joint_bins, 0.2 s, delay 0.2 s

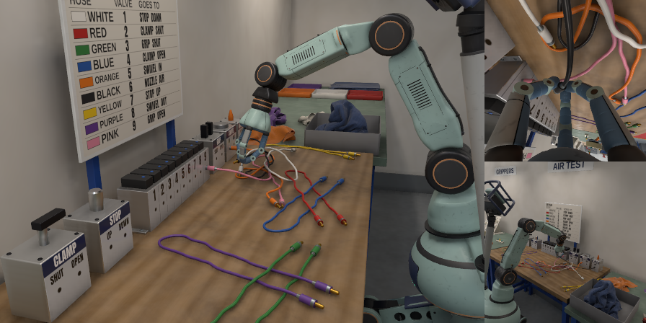R joints 8 9 95 26 54 -163, 532 16 75, 24 30 -92, -78 62 0, 6, tips 0 -19 147, 3 3 145, -7 5 146. Torso joints 73. Base. Camera 179 1203 461, 28 -91 -30, -96 -29 -1

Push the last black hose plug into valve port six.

123 129 127 126 128 130 4 128 128 128 128 128 128 128 128 128 128 128 128 128
